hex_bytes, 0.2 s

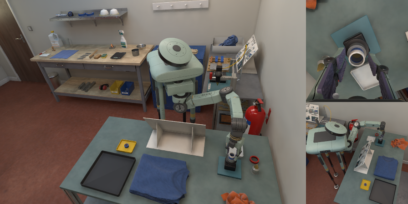R 377 994 754, 0 100 0, -70 0 72, 47. Base. Camera 1977, -6 59 80, 99 11 0

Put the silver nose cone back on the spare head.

8008007DA8008008009BC800800800
